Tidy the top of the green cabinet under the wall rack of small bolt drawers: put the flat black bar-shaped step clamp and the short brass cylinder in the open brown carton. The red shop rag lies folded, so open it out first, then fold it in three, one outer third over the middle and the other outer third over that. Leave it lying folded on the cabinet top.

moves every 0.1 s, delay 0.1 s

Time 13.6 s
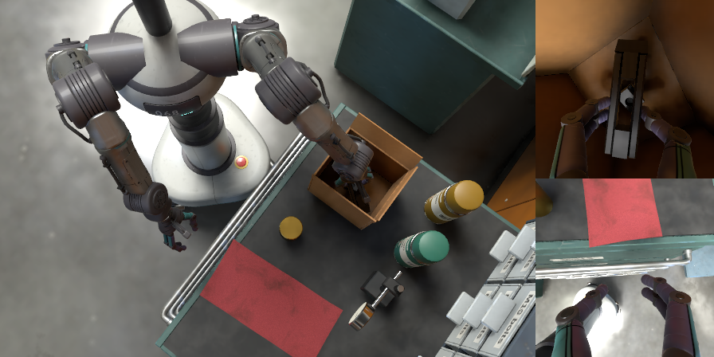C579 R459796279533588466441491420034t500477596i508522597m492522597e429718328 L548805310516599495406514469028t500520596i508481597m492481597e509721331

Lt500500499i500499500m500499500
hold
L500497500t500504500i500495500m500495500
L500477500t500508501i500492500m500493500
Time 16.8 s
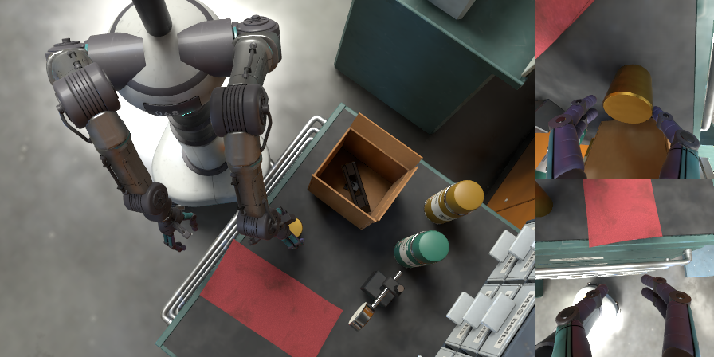C579 R459796279533588466441491420034t500477596i508522597m492522597e429718328 L514803284541591503461515591050t500530596i508469597m492470597e489727324

L500504500t500506500i500496500m500495500
hold
Li500501500m500501500
Lt500502499i500506499m500507499
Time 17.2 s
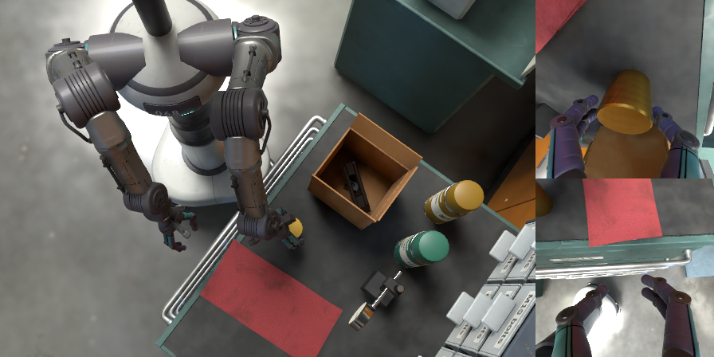C579 R459796279533588466441491420034t500477596i508522597m492522597e429718328 L514805284541591503461515591055t500534597i508467597m492468597e489728323

Li500510500m500511500
Lt500496500i500504500m500504500
Lt500485499i500506499m500506499
Lt500472494i500516496m500516496
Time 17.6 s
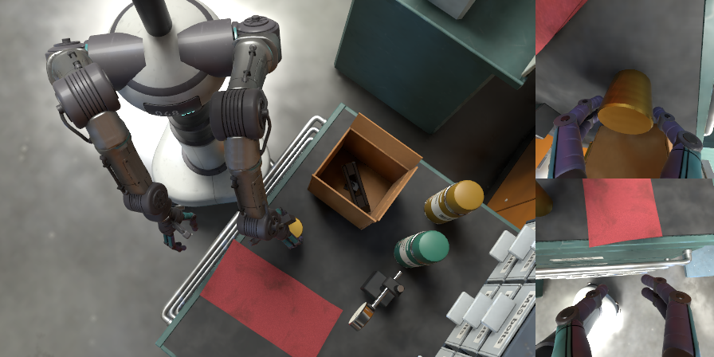C579 R459796279533588466441491420034t500477596i508522597m492522597e429718328 L514805284541591503461515591049t500533596i508473597m492474597e489728323

Lt500463485i500526492m500526491
Lt500463483i500528490m500528490
Lt500462481i500531488m500531488
Li500532488
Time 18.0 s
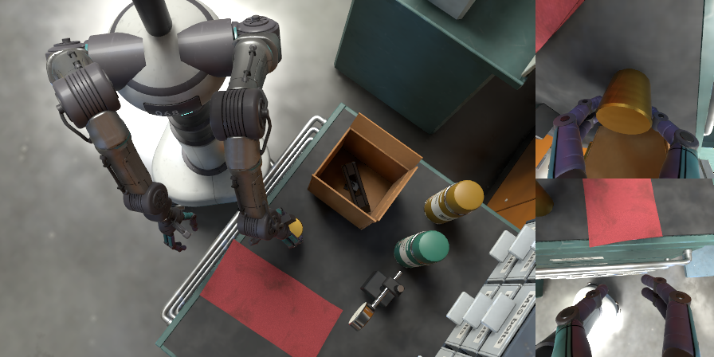C579 R459796279533588466441491420034t500477596i508522597m492522597e429718328 L514805284541591503461515591041t500527595i508474597m492475596e489728323

Lt500463482
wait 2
L499477500
L499455500
L500446501
L500446501
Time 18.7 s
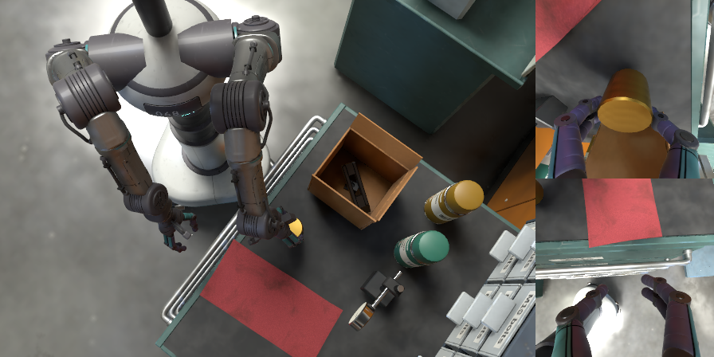C579 R459796278533588466441491420034t500477596i508522597m492522597e429718328 L514796284541591503461515591041t500527595i508474597m492476597e489724327

L499443500
L499443500
L500446501
L503449503
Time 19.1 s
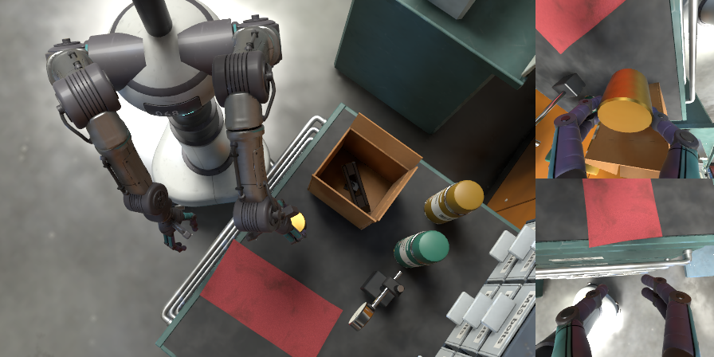C579 R459796278533588466441491420034t500477596i508522597m492522597e429718328 L514772284541591503461515591041t500527595i508474597m492476597e490716335

L512455508
L523464515
L533478520499500499500
L537490523
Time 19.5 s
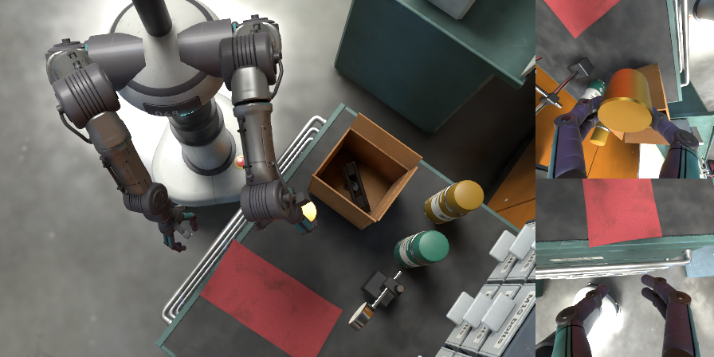C579 R459796278533588466441491420034t500477596i508522597m492522597e429718328 L519754287541591503461515591041t500527595i508474597m492476597e494712341

L539496524e522492519
L539498524
L539498524
L538497524
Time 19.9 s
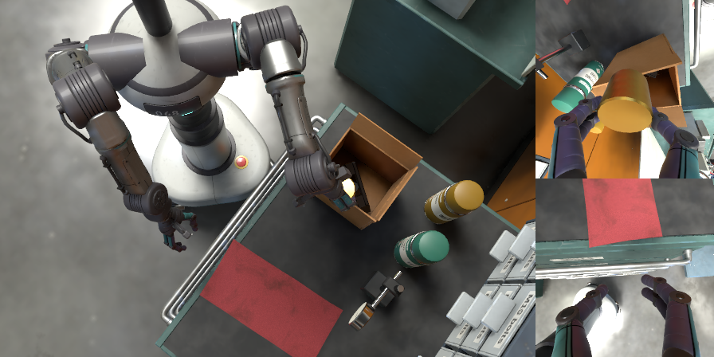C579 R459796279533588466441491420034t500477596i508522597m492522597e429718328 L537752297541591502461516591041t500527595i508474597m492476597e503708350

L538496525
L537498523e512499511
L527507517e507500505
L515517510e505501502
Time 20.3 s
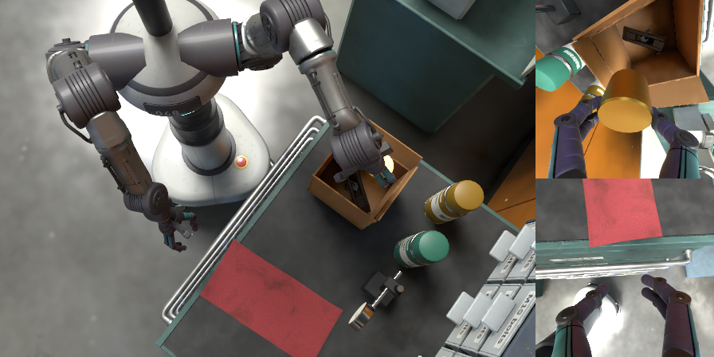C579 R459796279533588466441491420034t500477596i508522597m492522597e429718328 L554752308541591502461516591041t500527595i508474597m492476597e511708356

L506523505
L500524502
L498514500
hold
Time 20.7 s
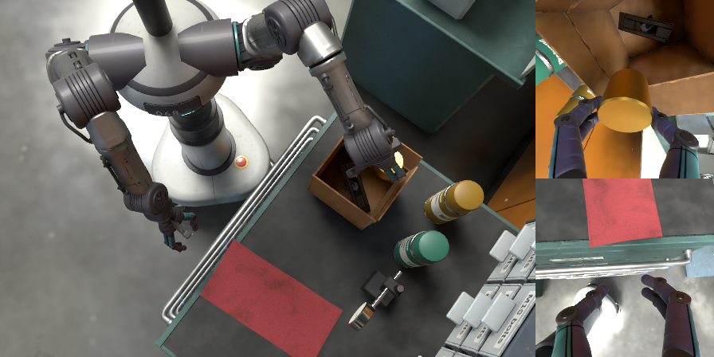C579 R459796279533588466441491420034t500477596i508522597m492522597e429718328 L559762311541591502461516591041t500527595i508474597m492476597e513708355

L499498501
hold
L499500500
L498513500
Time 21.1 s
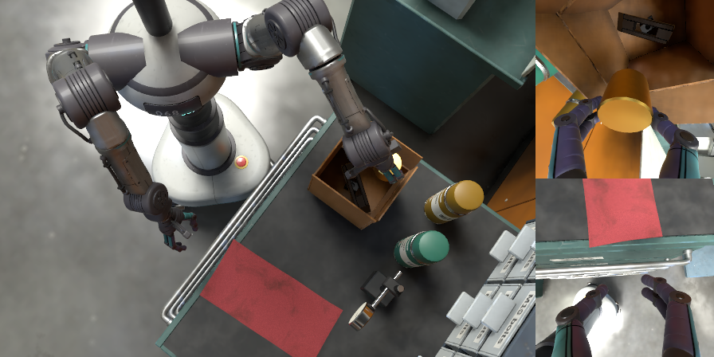C579 R459796279533588466441491420034t500477596i508522597m492522597e429718328 L559764311541591502461516591041t500527595i508474597m492476597e513708355

L499528501
L499535501
L499536500
L499535501
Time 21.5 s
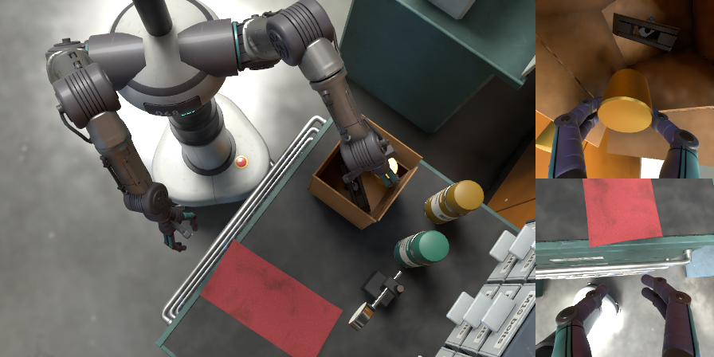C579 R459796279533588466441491420034t500477596i508522597m492522597e429718328 L559775311541591502461516591041t500527595i508474597m492476597e513710351

L499535501
L498535501
L498534501500501500500
L499526501
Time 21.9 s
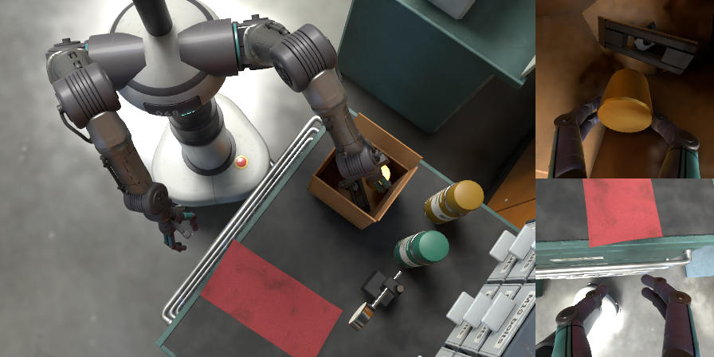C579 R459796279533588466441491420034t500477596i508522597m492522597e429718328 L559792311541591502461516591041t500527595i508474597m492476597e515715341

L499517501
L499510500
L499507500
hold
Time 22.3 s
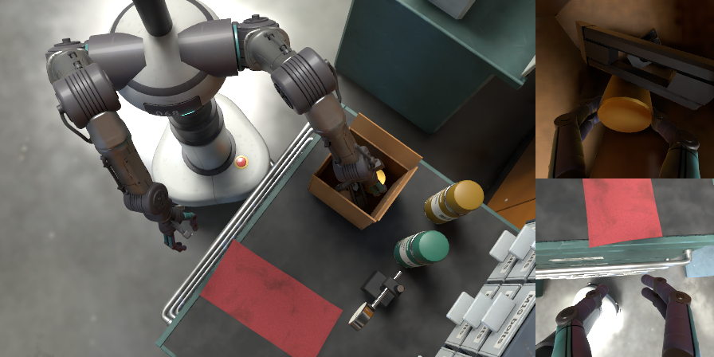C579 R459796279533588466441491420034t500477596i508522597m492522597e429718328 L559802311541591502462516591041t500527595i508474597m492476597e515720335

hold
L499500501t500470489i500525492m500523492
Lt500489499i500509499m500508499
Lt500501500i500500501m500500501
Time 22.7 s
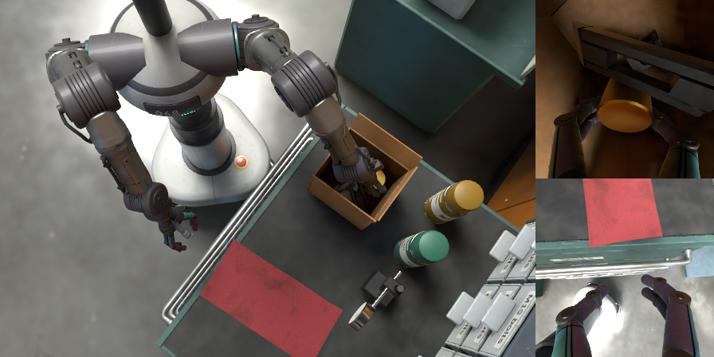C579 R459796279533588466441491420034t500477596i508522597m492522597e429718328 L559803311541591502462516591041t500527595i508474597m492476597e515721334

Li500499500m500500501
Lt500501500m500501500
L499499500t500501500i500501499m500501499
L499498500t500503500i500499500m500499499
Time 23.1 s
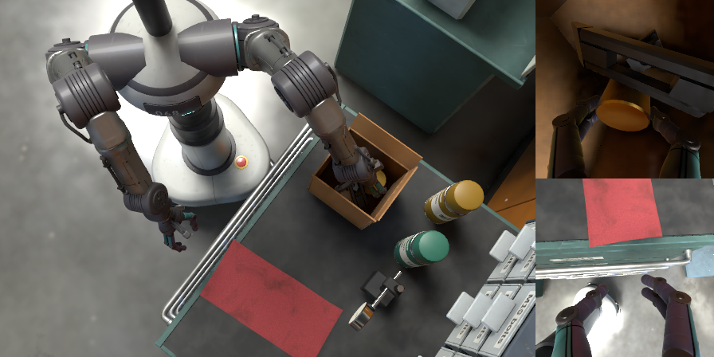C579 R459796279533588466441491420034t500477596i508522597m492522597e429718328 L559803311541591502462516591046t500529595i508471597m492472598e515721334

R504501499 L500480500t500507500i500495500m500494499
R509502498 L500457501t500505500i500495500m500494499
R512502498 L500446501t500502501i500497500e499477536
R513502497 L500445500m500498500e499481534
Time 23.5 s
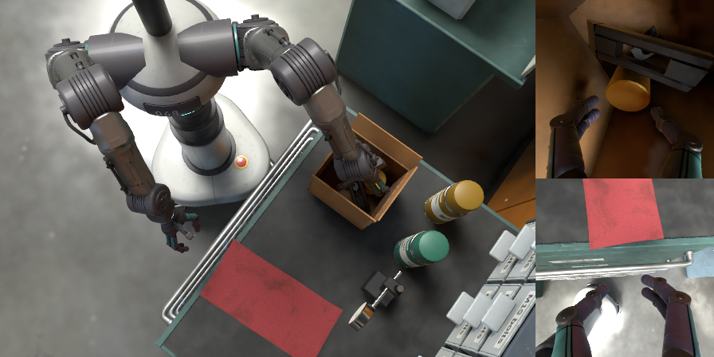C579 R461797278533588466441491420034t500477596i508522597m492522597e430719328 L559794311541591502462516591054t500534595i508468597m492468597e515716340

R513502497499499500500 L500445500
R513502497e506506498 L500445500t500499500i500501500m500501501
R513502497e504506496 L493450494499500500500
R512502497e502506495 L485458485497501500500t500499500
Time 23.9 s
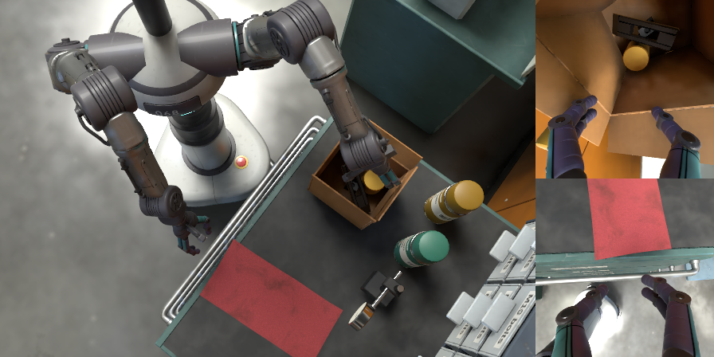C579 R467798277533588466441491419034t500477596i508522597m492522597e435722327 L559770311541591501462516591056t500533596i508467597m492466597e513709353

R512503497e501506494 L474472474494503499500t500498500i500502500m500502500
R513503497e501506494 L463487465491504498500t500489500i500508500m500508500
R513502497e502506493 L458496460490505499500t500499500i500502500m500501500
R512502497e501506494 L458499458490505499500t500497500i500504500m500503500
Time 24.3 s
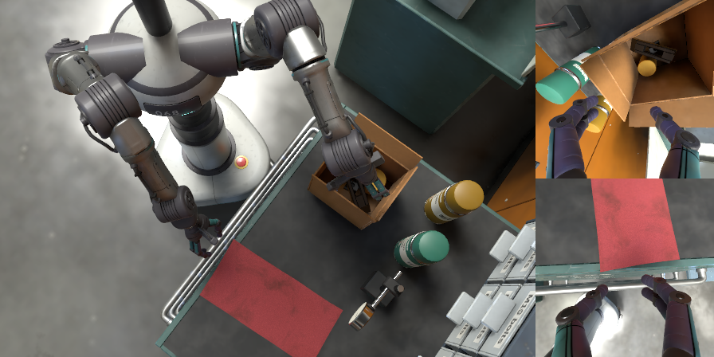C579 R472799276533588466441491419034t500477596i508522597m492522597e436725325 L550757302542590494465523591053t500532596i508468597m492468597e507708353

R513502497e501507494 L463507457489505499500t500488497i500511498m500511498
R513502497e501508493 L468517456488506498500t500502500i500501500m500502500
R513502497500499500500e501508493 L477528457487506498500t500501500i500499500m500501500
R512502497e501508493 L486536460487506499500t500503501i500499501m500499501
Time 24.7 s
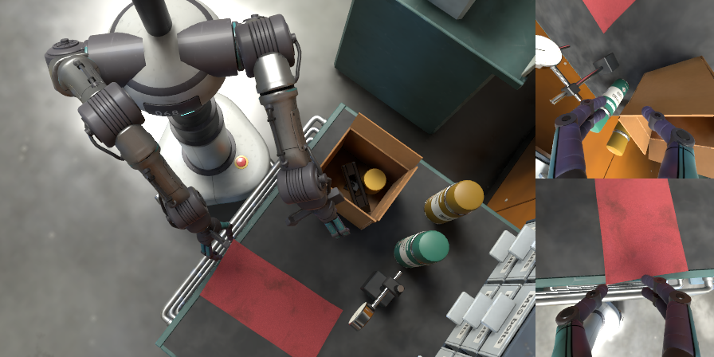C579 R478800274533588466441491419034t500477596i508522597m492522597e436728322 L531760280543586474474540588034t500522595i508477596m492477596e499710344

R512503497e501509493 L493543464489505499500i500501500
R513502497e502510493 L498547469491504499500t500499500i500501500m500501500
R513502497e502510493 L503550476t500498500i500502500m500502500
R512502498e502510493 L507550484498501500500t500492498i500506499m500506498
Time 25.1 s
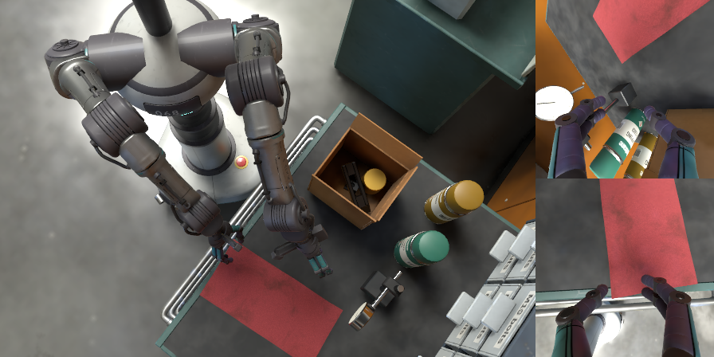C579 R484801273533588466442491419034t500477596i508522597m492522597e437732319 L527778264542580457481554582039t500525596i508476597m492475597e496720330

R508502498499500500500e501507496 L506534492t500498500i500501500m500502500
L503512497m500500499
R500499501 Lt500503501m500498501
L500499501
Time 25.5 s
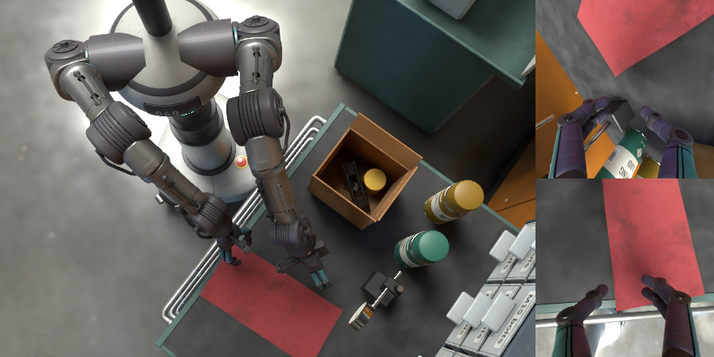C579 R488802272533588465442490419034t500477596i508522597m492522597e438735317 L529793259542579455481556581033t500522596i508478597m492478597e496729322

Lm500499500
hold
R500505500
R501516499e501512493
R502522498501500500500e500517489
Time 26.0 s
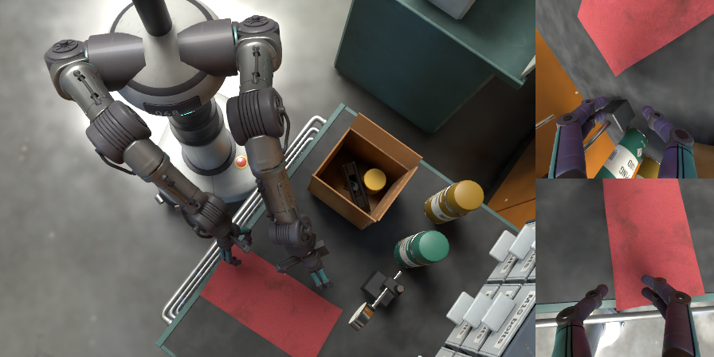C579 R488803272533588465442490419034t500477596i508522597m492522597e438735317 L529793259542579455482556581036t500524596i508477597m492477597e496729322

R501519498e501514492
R500512500e501509495
R500505501
hold
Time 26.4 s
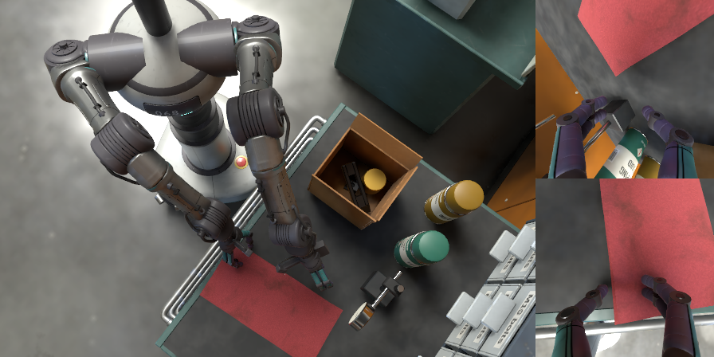C579 R488811271533588466442491419034t500477596i508522597m492522597e438741314 L530793259542579455481556581036t500524596i508477597m492477596e496729322

hold
Rm500500499
R500501500
R500502500
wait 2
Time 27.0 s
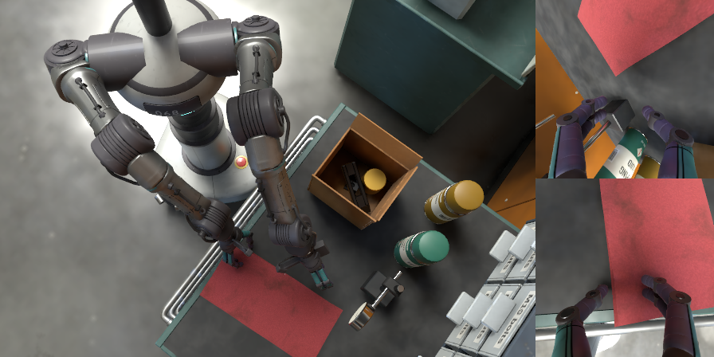C579 R488811271533588466442491419034t500477596i508522597m492523596e438741313 L530793259542579455481556581036t500524596i508477597m492477596e496729322

Rm500500501
R500502501t500503500i500497500m500498501
R500502501499500501500m500499501
R500502500498500502500t500512497i500490498m500491499
R500502500498500502500t500523491i500481494m500481495
R500502500497500502500t500524490i500481493m500479494
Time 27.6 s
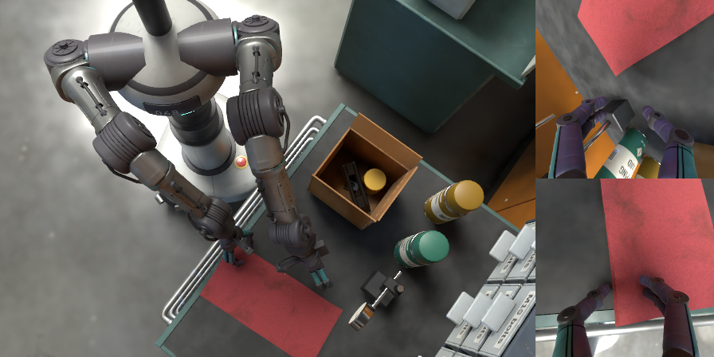C579 R488811271533588465442489419032t500479596i508520597m492523597e439741314 L529793259542579455482556581036t500524596i508477597m492477596e496729322

R500501501496500502500t500527482i500476488m500473488
R500501501497500502500t500520486i500481489m500477489
R500501500498500502500i500481490m500482491
R500501500498500501500i500481489m500481491
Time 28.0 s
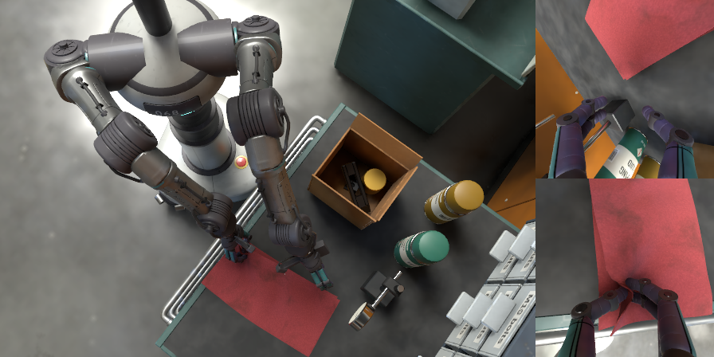C579 R488812271529587460443483420000t500499589i508505593m492507592e439741314 L530793259542579455482556581036t500524596i508477597m492477596e496729322

R500502500t500518486i500480488m500481490
hold
Rt500519485m500480489
R500503500
Ri500481488
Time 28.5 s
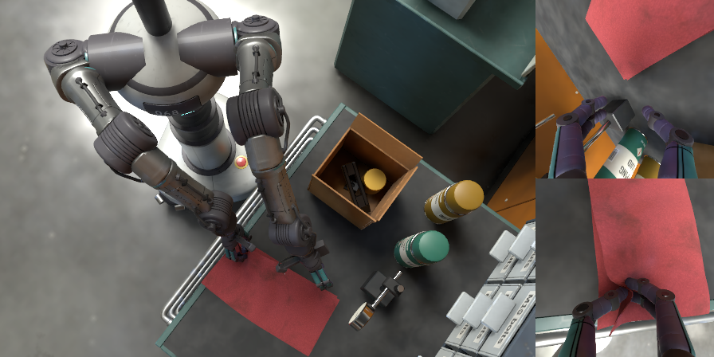C579 R488812271529586459443481420000t500499590i508504594m492506593e439741314 L529793259542579455482556581036t500524596i508477597m492477596e496729322

hold
hold
R500502500i500482488
hold
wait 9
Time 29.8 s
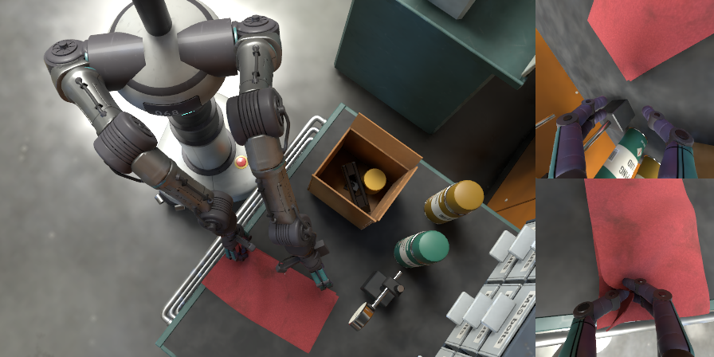C579 R488812271529586459443481420000t500499590i508502593m492506593e439741314 L529793259542579455482556581036t500524596i508477597m492477596e496729322

hold
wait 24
R501501501501500500500e497503496
R505495508503500499500t500515490i500486492m500483492e494499496
R509487515505501497500t500512493i500489494m500486494e491495496
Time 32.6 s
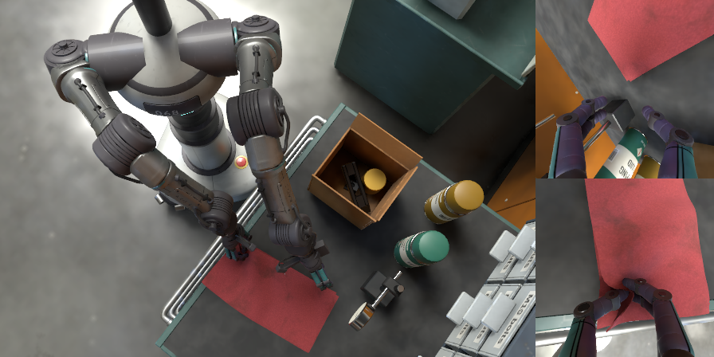C579 R489811272529587460443482420000t500499590i508502593m492506594e438742314 L529793259542579455482556581036t500524596i508477597m492477596e496729322

R510480520510501493500t500510495i500491495m500488495e483492493
R508475519514501490500t500509496i500491496m500489496e478493490
R499470505510501493500t500508496i500492496m500490496
R490468489t500507497i500492496m500490496
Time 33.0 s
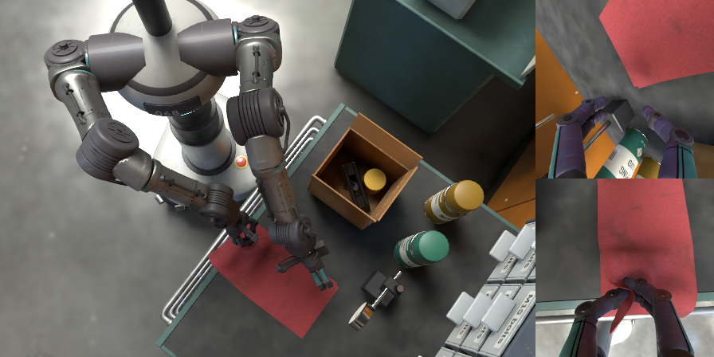C579 R492802279537589473441500419000t500499592i508503595m492507595e432739311 L529793259542579455482556581036t500524596i508477597m492477596e496729322

R483470480m500490496
R480475475501500499500i500492496
R478481471504500496500t500506497
R477486468508500493500m500490496
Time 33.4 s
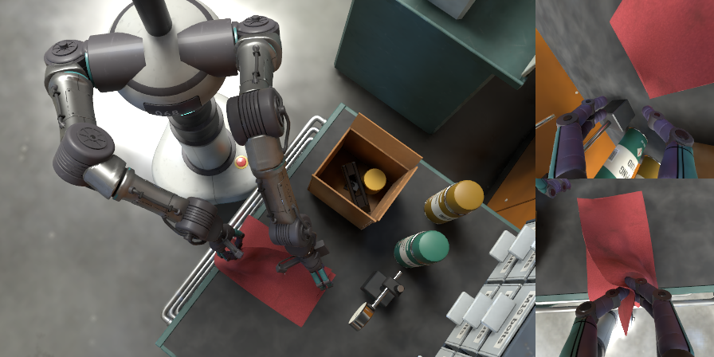C579 R485790270539589475441504420000t500499592i508504596m492507595e423736308 L530793259542579455482556581036t500524596i508477597m492477596e496729322

R476493467513501489500
R475500468516501485500
R476508470516503481500i500492496
R478513472514506479500
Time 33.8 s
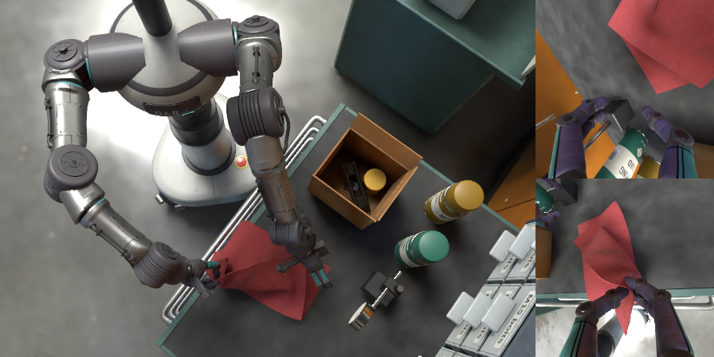C579 R474788256556583492443531424000t500499592i508504596m492507596e414747301 L529793259542579455482556581036t500524596i508477597m492477596e496729322

R481515477510509478500t500506497
R485516482507511478500
R487517485506513478500
R489520487506514479500m500491496
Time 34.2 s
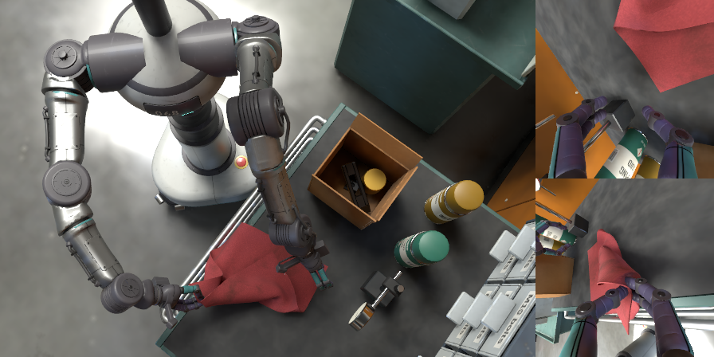C579 R467795246579561493449560439000t500499592i508504596m492507596e408761298 L529793259542579455482556581036t500524596i508477597m492477596e496729322

R490523488506516480500
R491523490505516483500
R494514494503510490500
hold
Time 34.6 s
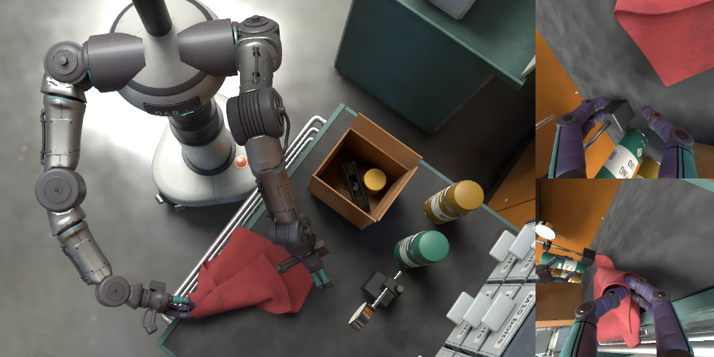C579 R463804241590539478456578456000t500499593i508504596m492507596e401774299 L529793259542579455482556581036t500524596i508477597m492477596e496729322

R500500500500501500500
hold
hold
hold
L493514498504501500500
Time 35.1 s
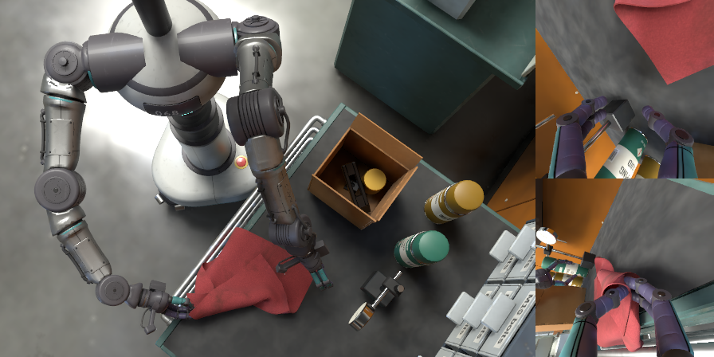C579 R463804241590538476456578457000t500499593i508504596m492507596e400775299 L529793259542579455482556581036t500524596i508477597m492477596e496729322

L486527496507501500500
L486529496507501500500
L490525497505501500500
L495520499
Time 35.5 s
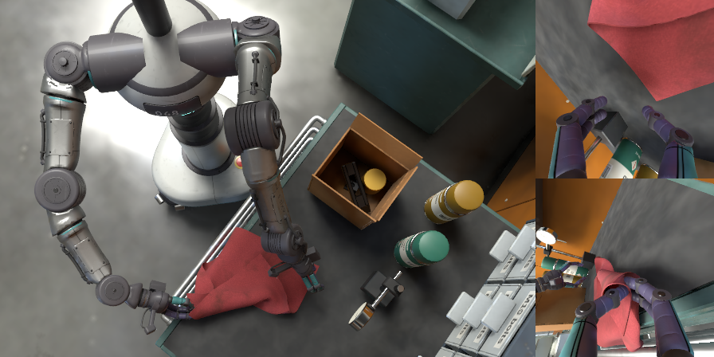C579 R463804241590538477456578457000t500499593i508504596m492507596e400775299 L525802258541582461483549585036t500524596i508477597m492477596e494735318

L498515500
L499508500
hold
L500500500
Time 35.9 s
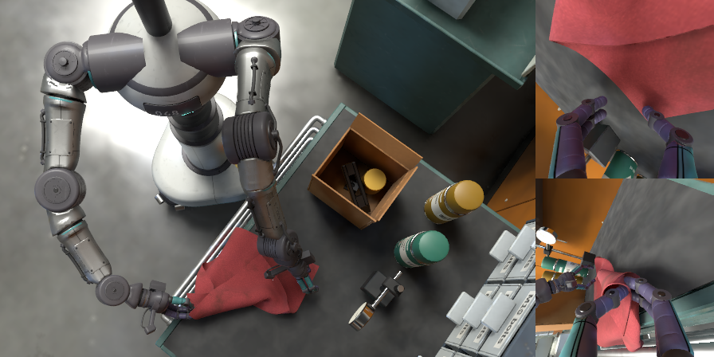C579 R463804241590538477456578457000t500499593i508504596m492507596e400775299 L524809257541583463483547586036t500524596i508477597m492477596e493740316

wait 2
L500501500
L500502500
L500503501t500502500
L502503500500500499500
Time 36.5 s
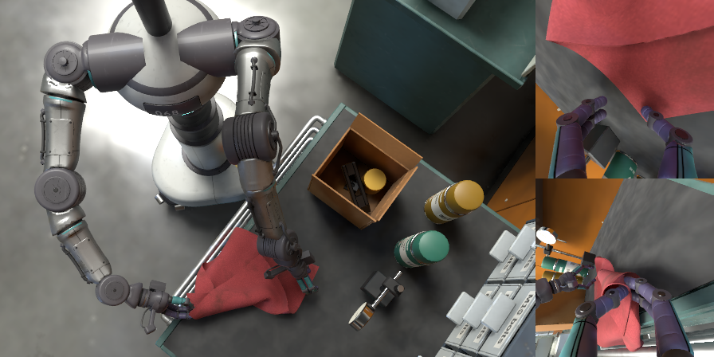C579 R463804241590538477456578456000t500499593i508504596m492507596e400775299 L524809257541583463483547586034t500522596i508477597m492477596e493740316

L508503498501499499500t500504500
L515502497501498498500
L518502498501497498500t500506501
L519502498501497498500
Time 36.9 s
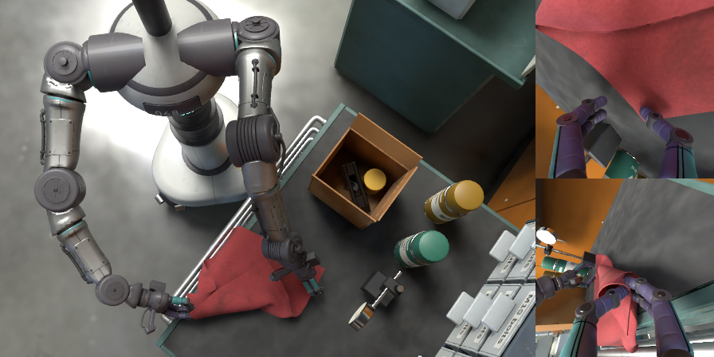C579 R463804241590538477456578456000t500499593i508504596m492507596e400775299 L528810257544583464482547587033t500521595i508477597m492477596e495741315

L520503497501497498500t500507501
L520503497501497498500t500507501
L519503497501497498500t500508501
L519503497501496498500t500509502
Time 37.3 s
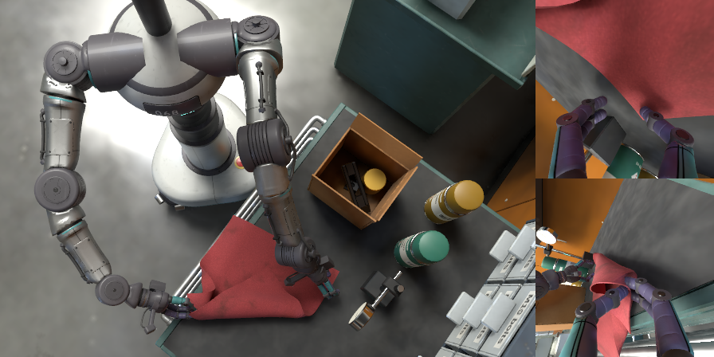C579 R463804241590538477456578456000t500499593i508504596m492507596e400775299 L536810256548582468480546586033t500521595i508477597m492477596e500745314

L520503497502497498500t500509502
L519504498502497498500t500510502
L512504499
hold
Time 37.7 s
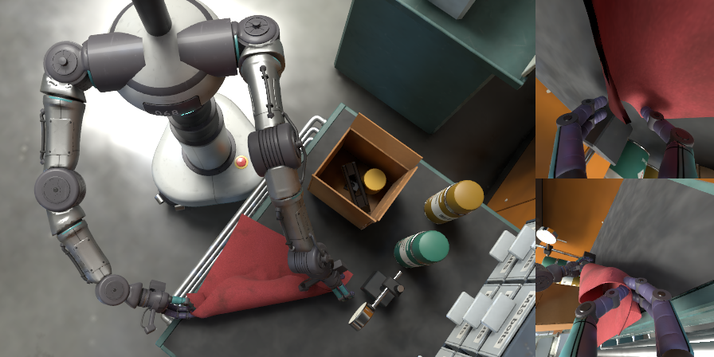C579 R463804241590538477456578456000t500499593i508504596m492507596e400775299 L543810254551581472477544587034t500522595i508477597m492477596e504749313

L503504500t500510501
Lt500511501
hold
hold
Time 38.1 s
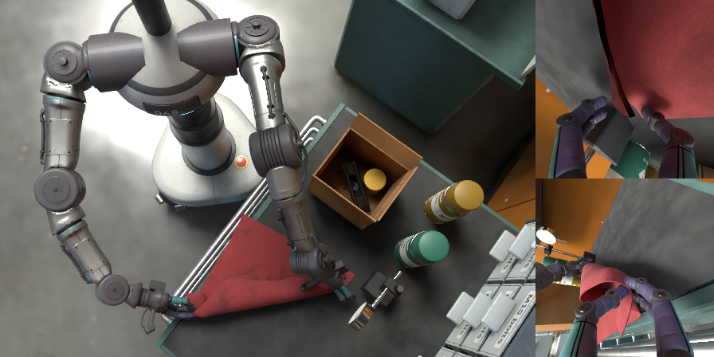C579 R463804241590538477456578456000t500499593i508504596m492507596e400775299 L543809254551581472477544587034t500522595i508477597m492477596e505750313

Lt500511501
Lt500512501
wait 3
Lt500513501
L503504502498497500500t500502501i500502500m500503500
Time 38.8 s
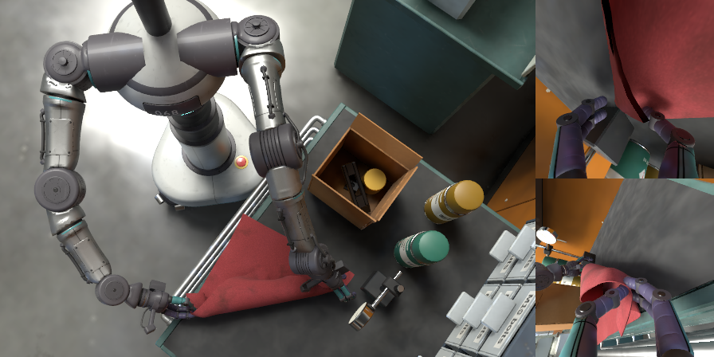C579 R463804241590538477456578456000t500499593i508504596m492507596e400775299 L543809254551581472477544587035t500523595i508477597m492477596e505750313

L504504503494492502500t500495499i500506499m500505499
L504504504491488504500t500484496i500514497m500513497
L504503504490486505500t500502501i500501500m500501500
L504501504490486505500m500498501
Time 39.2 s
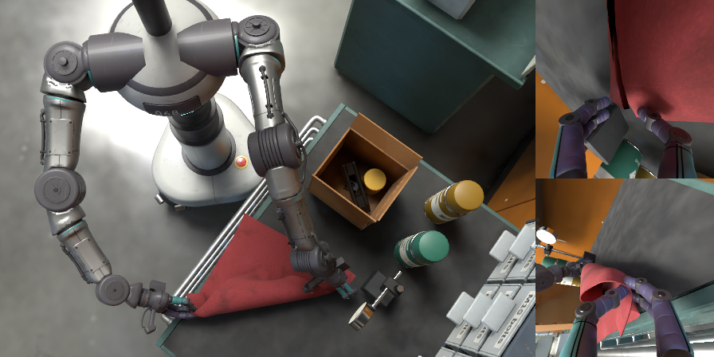C579 R463804241590538477456578456000t500499593i508504596m492507596e400775299 L544810255552581472466550580023t500516594i508482596m492481596e504749313

L503500505490487505500
L502502505490486505500t500507502i500498501m500498501
L502504505491486506500t500508502
L502504505491486506500t500508503i500501500m500501500
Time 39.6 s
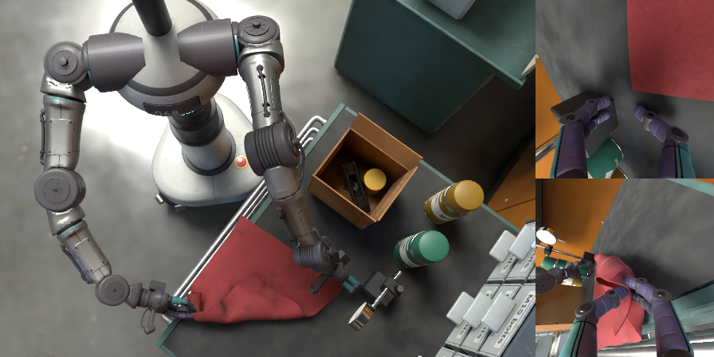C579 R463804241590538476456578456000t500499593i508504596m492507596e400775299 L545810257552580470447557563023t500515594i508480597m492480597e503748313

L503503505491486505500t500510503
L503503505491486505500t500512504
L502503504491486506500t500513503
L502503504492487506500t500515503
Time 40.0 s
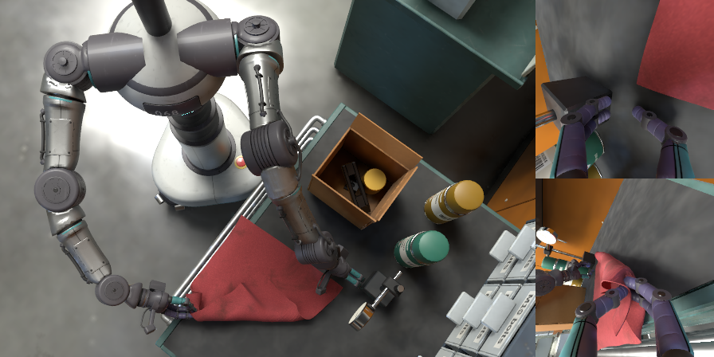C579 R462804241590538477456578456000t500499593i508504596m492507596e400775299 L546811259551580469431560541021t500513594i508481597m492481597e502747314

L502503504492487506500t500516503
L502503504491486506500t500518503
L502504504491486506500t500519503
L501504504493489505500t500520503
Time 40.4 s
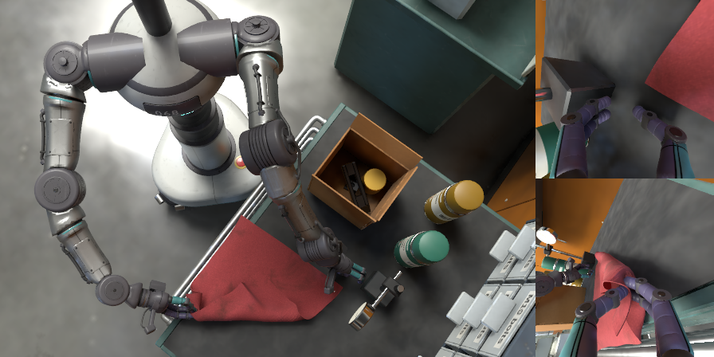C579 R463804241590538477456578456000t500499593i508504596m492507596e400775299 L547810260550581468420557518022t500514594i508481597m492481597e501746314

L501503503497494502500t500521503
Lt500522502
Lt500522502
hold
